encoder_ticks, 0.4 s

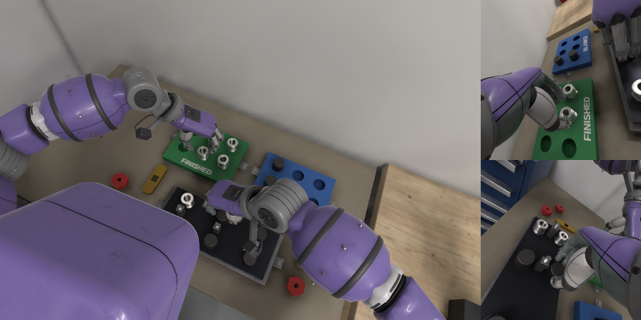R joints 139 39 -100 112 108 -49 -13, 456 1 66, 1 0 -100, 15 99 0, 30, tips 16 24 124, 24 69 125, 6 69 125, -10 43 56. L joints 130 46 -90 88 108 -61 -23, 586 128 77, 0 0 -100, -47 89 0, 34, tips 15 -22 125, 23 -72 125, 6 -71 125, -11 -42 57. Torso joints 330. Camera 262 -84 709, 46 15 -87, 42 -91 7
3626,2496,905,3326,3282,1495,1901,30,16,24,124,24,69,125,6,69,125,-10,43,56,3524,2573,1030,3048,3278,1353,1784,34,15,-22,125,23,-72,125,6,-71,125,-11,-42,57,330

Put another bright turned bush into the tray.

3654,2495,936,3216,3347,1424,1861,45,16,17,124,24,76,126,6,77,125,-10,41,64,3581,2664,1027,3241,3306,1337,1833,44,15,-17,124,23,-76,125,6,-77,125,-10,-41,64,330
